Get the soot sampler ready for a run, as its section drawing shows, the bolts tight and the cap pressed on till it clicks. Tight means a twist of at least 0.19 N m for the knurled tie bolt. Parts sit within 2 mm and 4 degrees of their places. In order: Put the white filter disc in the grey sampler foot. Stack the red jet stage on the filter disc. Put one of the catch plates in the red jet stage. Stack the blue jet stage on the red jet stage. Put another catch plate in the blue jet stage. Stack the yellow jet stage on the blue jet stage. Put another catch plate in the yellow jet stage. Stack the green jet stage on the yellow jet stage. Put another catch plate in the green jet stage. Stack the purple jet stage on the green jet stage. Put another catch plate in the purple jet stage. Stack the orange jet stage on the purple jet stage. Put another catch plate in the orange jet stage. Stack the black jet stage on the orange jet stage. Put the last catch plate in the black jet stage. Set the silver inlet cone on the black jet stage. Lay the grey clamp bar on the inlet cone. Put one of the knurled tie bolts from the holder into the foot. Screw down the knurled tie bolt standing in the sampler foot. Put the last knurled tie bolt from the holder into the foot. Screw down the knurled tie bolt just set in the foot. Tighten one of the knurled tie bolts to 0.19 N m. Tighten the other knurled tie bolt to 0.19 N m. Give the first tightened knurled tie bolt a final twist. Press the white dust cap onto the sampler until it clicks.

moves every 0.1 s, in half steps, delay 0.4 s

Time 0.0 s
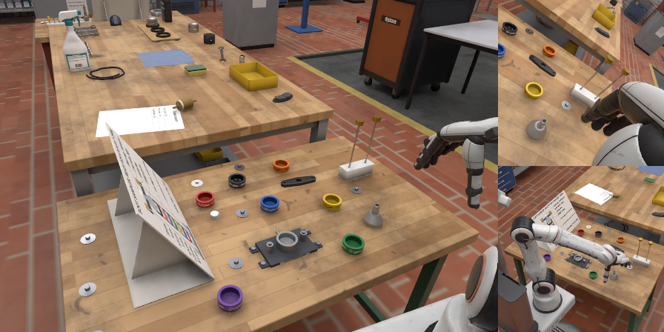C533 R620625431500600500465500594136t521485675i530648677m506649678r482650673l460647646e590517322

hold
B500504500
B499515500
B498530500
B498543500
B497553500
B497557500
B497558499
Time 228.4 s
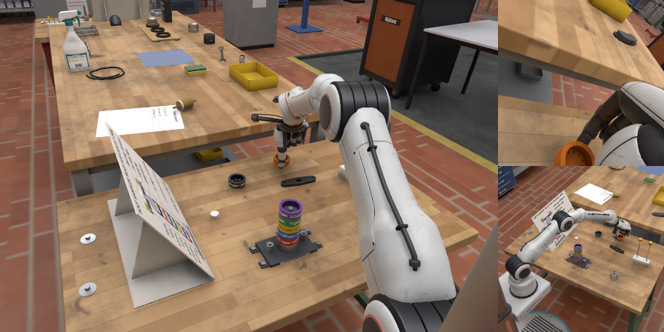C533 R531666523501600500508500600032t522529676i521603678m509563589r486560580l469559573e546565395

R498462417497506499500
R498464419497506499500
R498464419497508499500
R498464417497508499500
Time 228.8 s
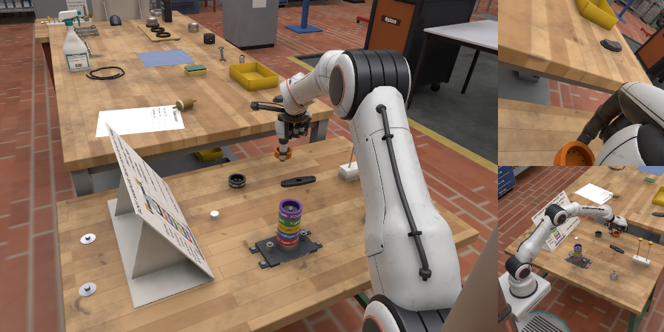C533 R530653511500600501511499599032t522529676i521603678m509564589r486561579l469560572e546550385

R497466415496506500500
R499468416496506500500
R499468416496508497500
R498466414496508497500
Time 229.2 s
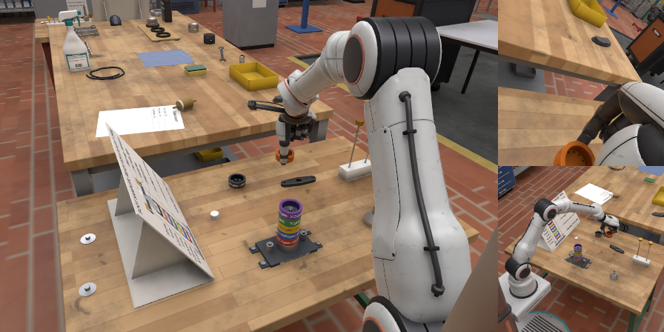C533 R529646494500600502517498599032t522529676i521603678m509564589r486561579l469560572e546536371

R498468414496506500500
R500470413496506500500
R497474412497508499500
R498480410497508499500
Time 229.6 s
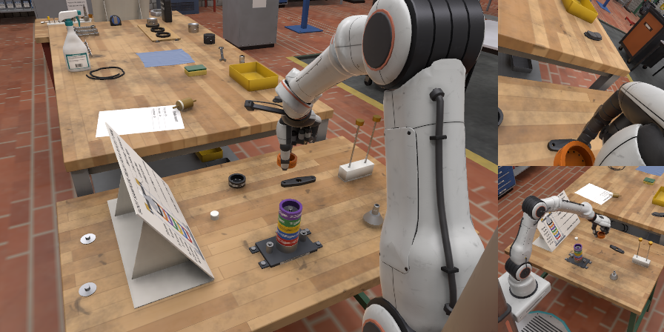C533 R529639476500600502522498598032t522529676i521603678m509564589r486561579l469560572e547526356

R498488410496506500500
R500494409496506500500
R498500414497506499500
R500504418497506499500
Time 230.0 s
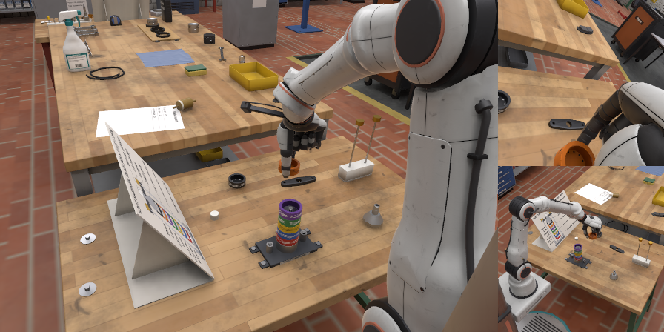C533 R528633458500600502527498596032t522529676i521603678m509564589r486561579l469560572e549519339

R498510435496504500500
R498518451
R500522470496502500500
R500518488
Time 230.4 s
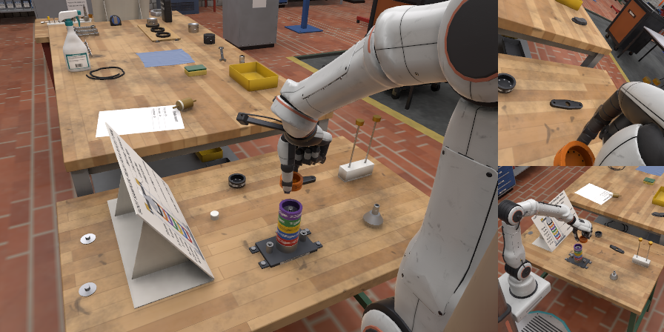C533 R528632439500600502532498595032t522529676i521603678m509564589r486561579l469560572e553516323

R499512498
hold
hold
hold
